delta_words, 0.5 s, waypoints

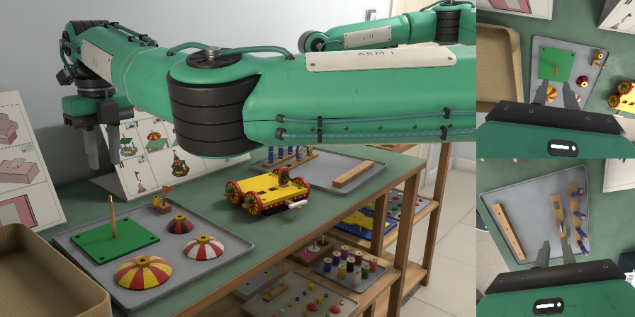R 197 307 1178, -1 100 -1, -74 0 67, 24. L -245 266 747, 0 100 0, 73 0 68, 30. Base. Camera 436, 0 33 94, 100 0 0

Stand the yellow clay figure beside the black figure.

R right 18 down 48 away 51 ccw 2 L right 0 B501501500
